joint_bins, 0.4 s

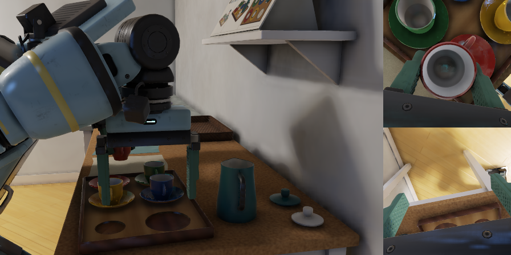R joints 154 88 -93 104 -82 116 -73, 392 -531 181, 0 0 -100, -100 0 0, 110. L joints 124 26 -75 139 77 -84 54, 357 2 112, 25 -39 -89, -85 -53 0, 58. Torso joints 281. Base. Camera 352 -1037 378, 19 96 -20, 98 -20 0

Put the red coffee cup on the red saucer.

128 128 128 128 128 128 128 255 125 99 113 131 108 125 154 123 128 128 128 128
